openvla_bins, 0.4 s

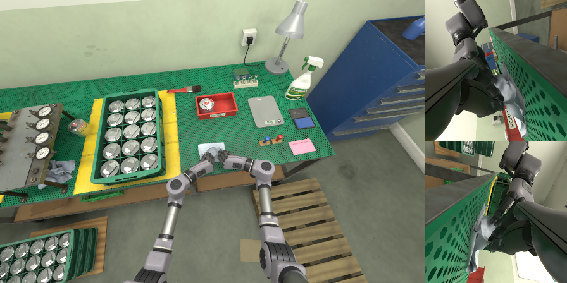R 46 57 777, -46 -57 69, -89 29 -35, 0, tips 14 39 126, 21 50 125, 5 48 126, -12 43 56, -28 40 51. L -26 72 775, 8 -66 74, -99 1 12, 0, tips 14 -36 125, 21 -49 125, 5 -48 126, -12 -43 55, -28 -40 51. Base. Head 6 63. Camera 766, 0 -45 -89

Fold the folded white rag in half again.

129 129 126 128 128 128 0 128 126 129 128 129 129 128 130 129 128 128 128 128 128 128 128 129 127 128 128 128 0 128 129 130 128 127 129 128 127 129 128 128 128 128 128 128 128 128 128 128 128
